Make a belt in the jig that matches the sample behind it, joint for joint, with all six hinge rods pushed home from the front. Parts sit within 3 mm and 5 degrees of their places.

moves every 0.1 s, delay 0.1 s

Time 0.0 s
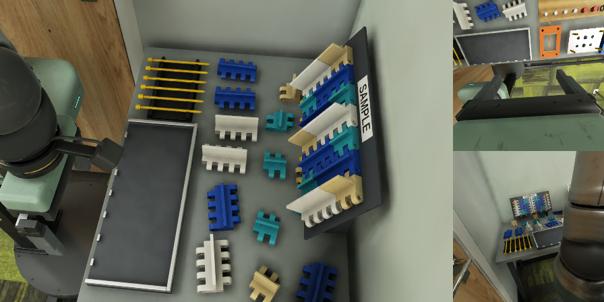C558 R447635313500600500490500401110e390569383

hold
R504503504500500499500
R510508511500500498500
R519515520499500497500
R527521528499500495500
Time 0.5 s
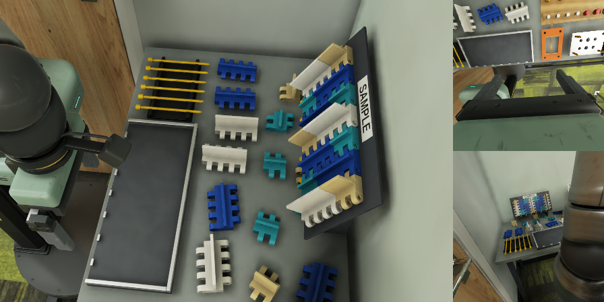C558 R450637316502600500490500401110e390569383

R531525534500500494500
R533526536500500493500
R534526535499500493500
R534526536499500493500
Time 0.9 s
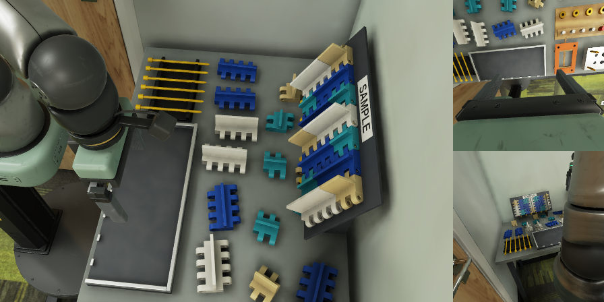C558 R464648331511599499490500401110e389569386

R533527536499500493500
R533527535500500493500
R530524532500500494500
R526520528500500495500
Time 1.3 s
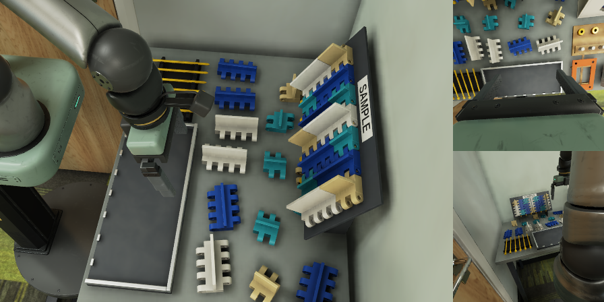C558 R479660347521598498490500401110e392569387

R518513519500500496500
R509508510
R503503504
R501500501500499499500
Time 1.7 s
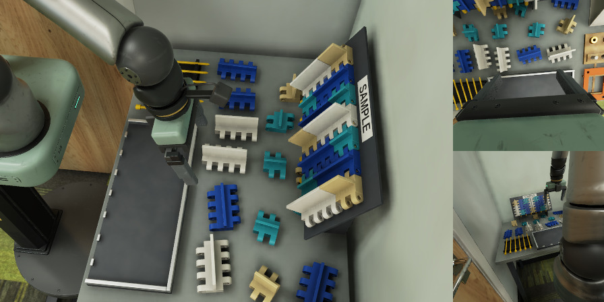C558 R486666354525597498490500401110e396570387

hold
hold
hold
R500502500
R500509500e500509500
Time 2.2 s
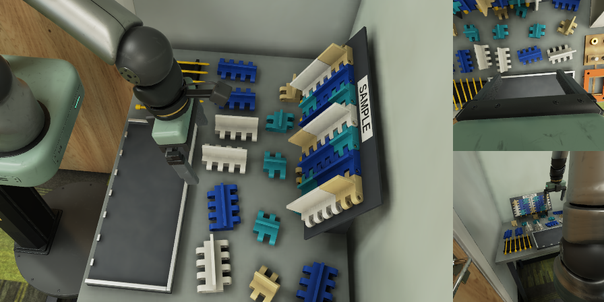C558 R486666354526597498490500400110e396570387

R500517500e499518500
R500522500e500522500
R500526500e502521499
R500524500e501520499
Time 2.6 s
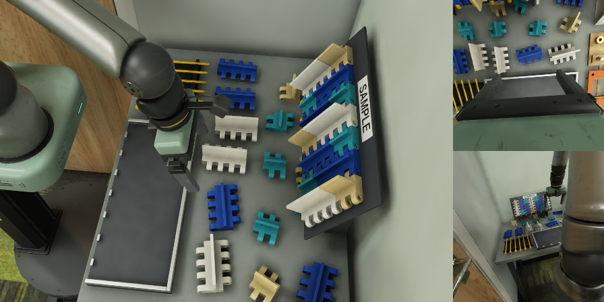C558 R486674354526597498490500400110e396576387

R500520500e500520500
R500519500e500520501
R500520500e500520500
R500520500e499520500
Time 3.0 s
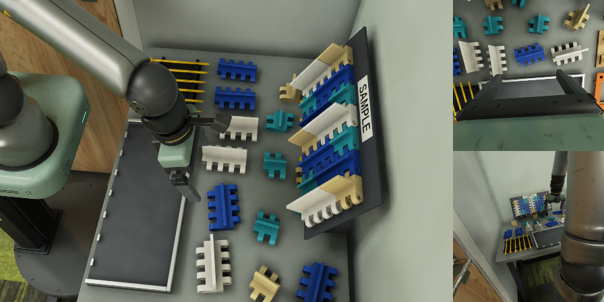C558 R486684354526597498491500400110e396585387

R500515500e497520501
R500507500e497513502
hold
hold
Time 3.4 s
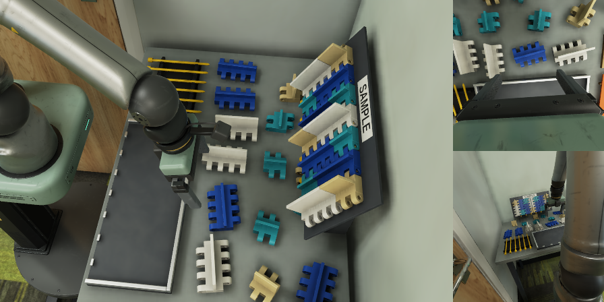C558 R486689354526597498490500400110e395593387

hold
hold
R501503495501506501460
R502505489502513502460
R503508483503521504460
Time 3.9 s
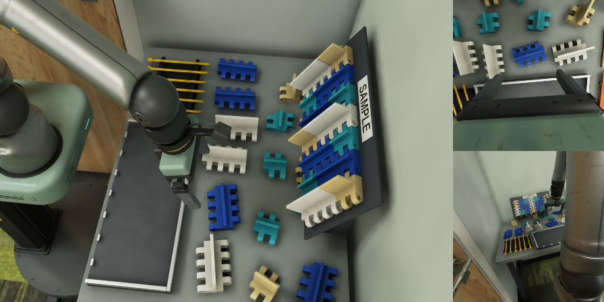C558 R486689353525597497487501401098e396593387

R504511479504526505460
R505512475504529505460
R504512474504531505460
R505512474504531504485
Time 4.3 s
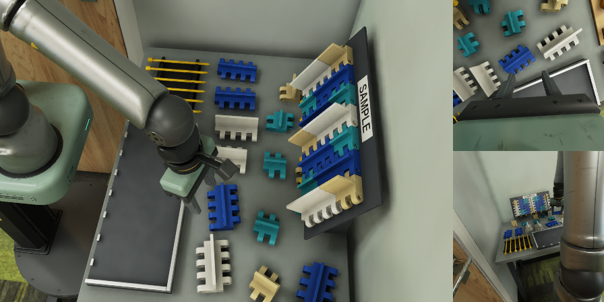C558 R488694343516599495446504416029e408596382

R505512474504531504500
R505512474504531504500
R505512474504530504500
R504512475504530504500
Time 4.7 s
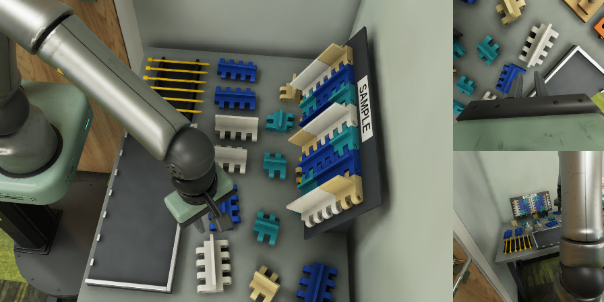C558 R490699332508600495416504446022e416600378

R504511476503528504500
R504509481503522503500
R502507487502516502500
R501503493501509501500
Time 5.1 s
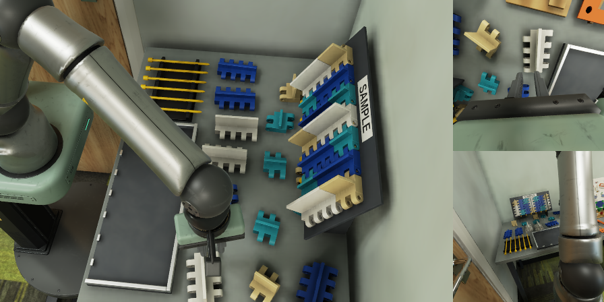C558 R492704322500600500401500487022e427607372

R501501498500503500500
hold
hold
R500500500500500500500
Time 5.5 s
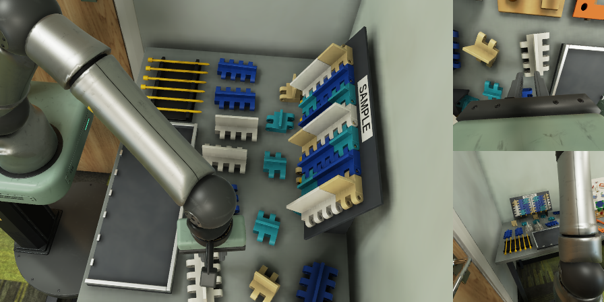C558 R492704321500600500400500493022e428608372

hold
R499500498
R494500492500499500500
R489500485
R489500485500499500500
R493500489500499500500
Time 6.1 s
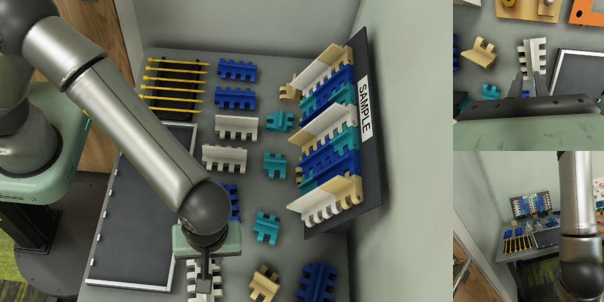C558 R489704316500600500400500492022e427608370

R496500494
hold
hold
hold
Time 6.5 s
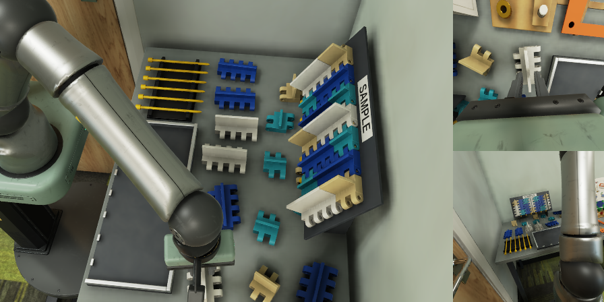C558 R487704314500600500400500491022e426608369

R500510500
R500518500
R501517500
R500510500
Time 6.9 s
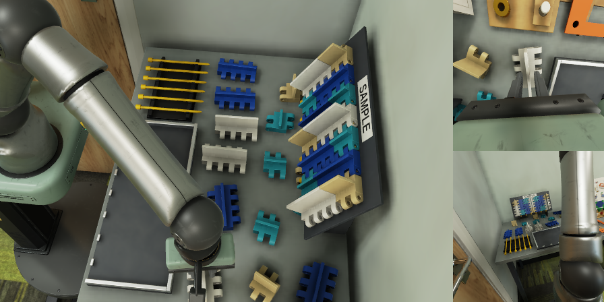C558 R487710314500600500400500491022e428609368

R500505500
hold
hold
hold
R500500500500499500478
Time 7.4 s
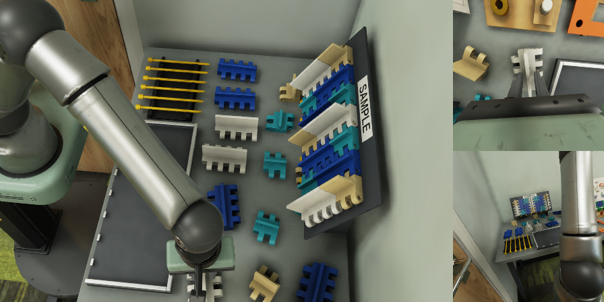C558 R487711314500600500400500491022e429610368

hold
hold
hold
R500494500
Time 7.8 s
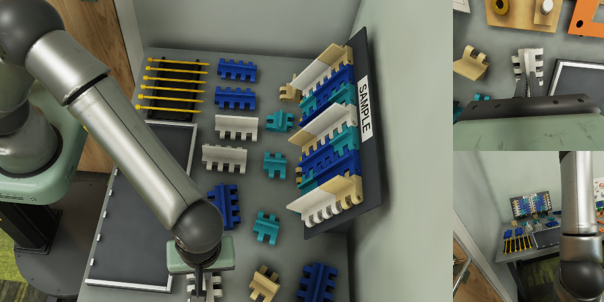C558 R487711314500600500400500490005e429610368

R500484500
R499470500
R498458501500498500500
R490459502500491500500
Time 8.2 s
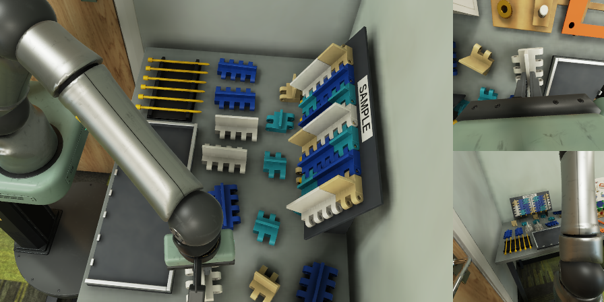C558 R487702314500600500400500490005e426608369

R478473503500479500500
R470489504500471500500
R467502505500469500500
R467509505500469501500
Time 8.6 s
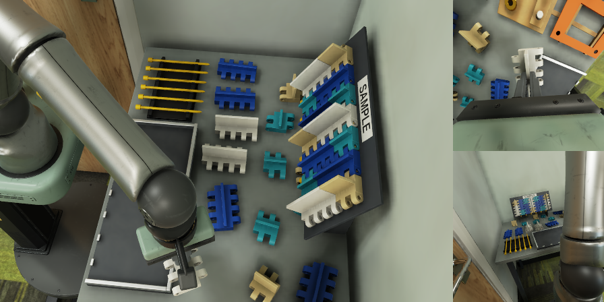C558 R477692315501600500410500457005e416601372

R467510505500469501500
R468510505500469500500
R467510505500468500500
R467510504500468501500
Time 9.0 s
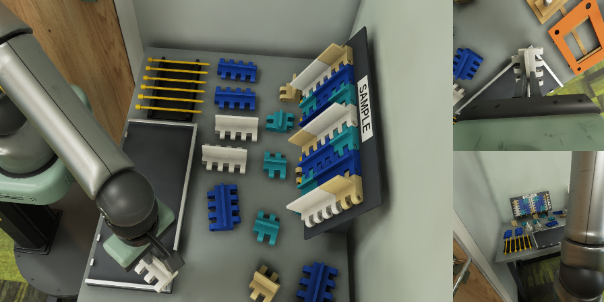C558 R462697318501600500440500420005e406597374

R468510504500469501500
R472509505501473500500
R478507504501479500500
R485504502500486500500
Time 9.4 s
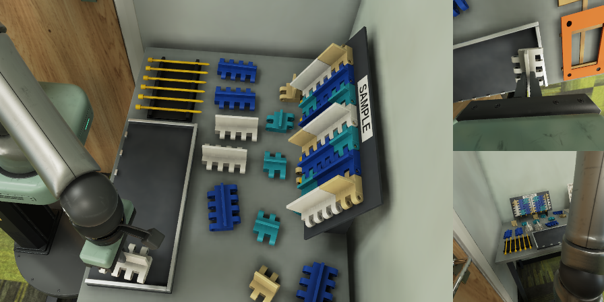C558 R449701320500600500480500402005e398595377

R492502501500492500500
hold
hold
hold
R500501500
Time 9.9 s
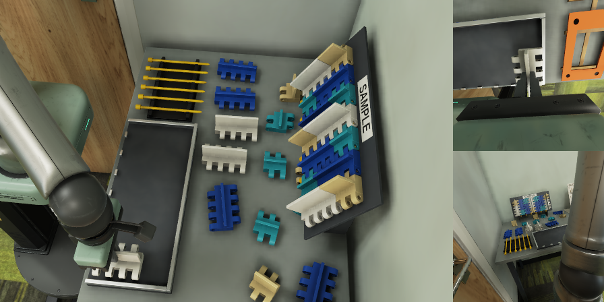C558 R446702320500600500490500400005e396594378

R500504500
R501505500
R501505499500499500500
R500505500
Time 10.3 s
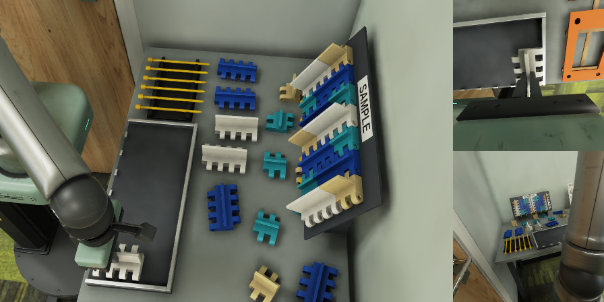C558 R446703320500600500490500401005e397595377

R500506500
R500506500
R500505500
R500505500
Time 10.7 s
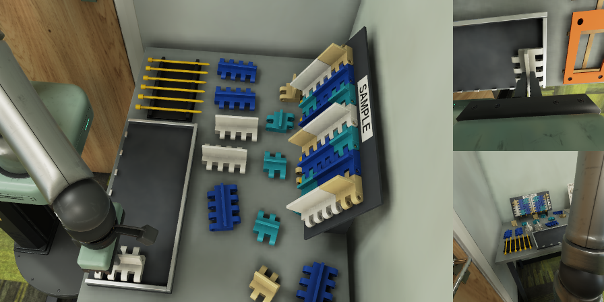C558 R446706320500600500491500400005e398595376

R500505500
R500505500
R500504500
hold
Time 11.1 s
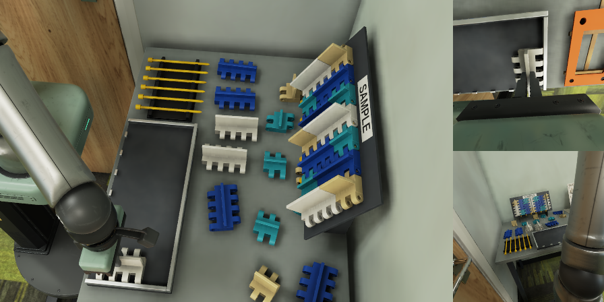C558 R446708320500600500491500400005e399595375

R500501500500500500500
hold
R500502500500500500517
hold
hold
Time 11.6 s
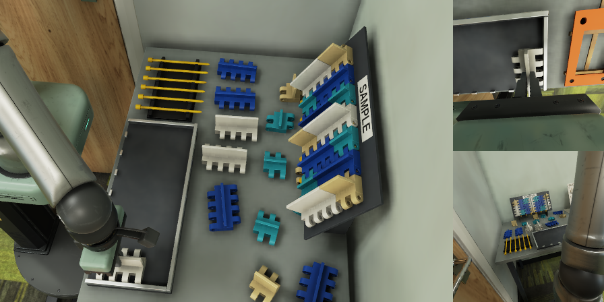C558 R446708320500600500491500400022e400596375

hold
R500499500
R501492500
R503482500500501500500
R514475498500503500500
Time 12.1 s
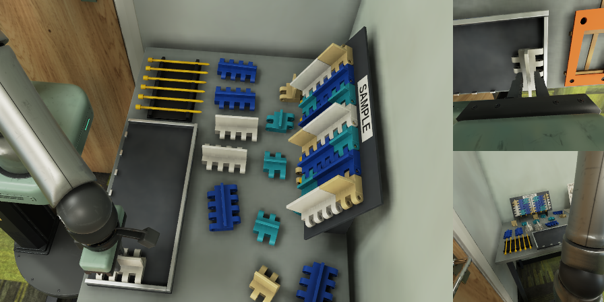C558 R447707320500600500491500400022e399595375

R528472496500506500500
R541481494500508500500
R550495493500510500500
R554505493500511500500
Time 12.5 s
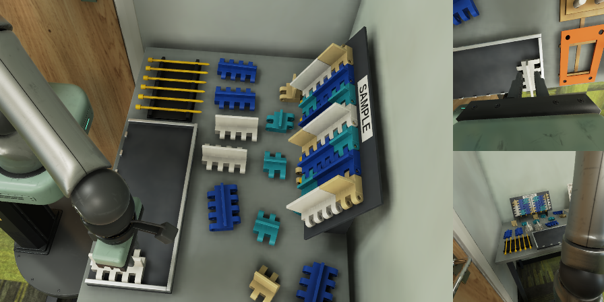C558 R458697318500600500483500402022e402596375

R555508493500512500500
R554508493500512500500e536520481
R554508493500511500500
R553507492500511499500
